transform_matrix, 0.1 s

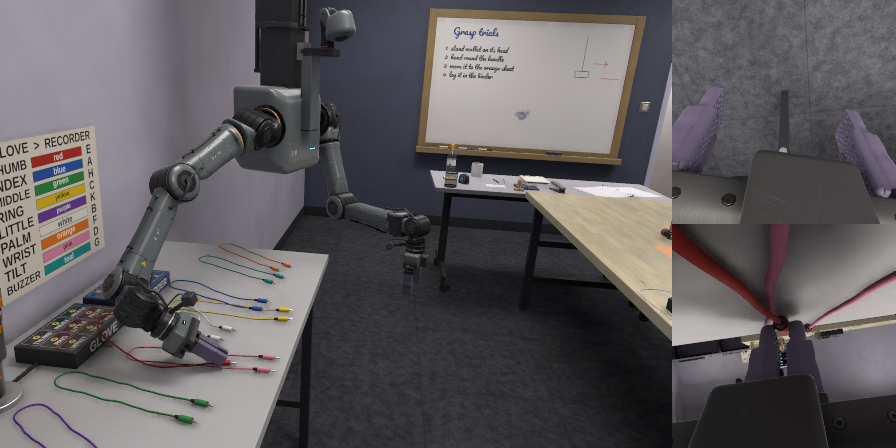R 271 -729 823, 70 42 -58, -51 86 0, 10. L 489 49 746, 0 0 -100, 0 -100 0, 94. Base. Camera 880 -1548 1436, -38 88 -29, 91 41 5
right matrix: -0.493 -0.514 0.702 0.271 -0.298 0.858 0.418 -0.729 -0.817 -0.003 -0.576 0.823; gripper: 0.010
left matrix: 1.000 0.000 0.000 0.489 0.000 -1.000 0.000 0.049 0.000 0.000 -1.000 0.746; gripper: 0.094
base: 0.000 0.000 0.000

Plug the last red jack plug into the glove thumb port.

right matrix: -0.498 -0.514 0.698 0.270 -0.303 0.858 0.415 -0.730 -0.812 -0.005 -0.583 0.829; gripper: 0.000
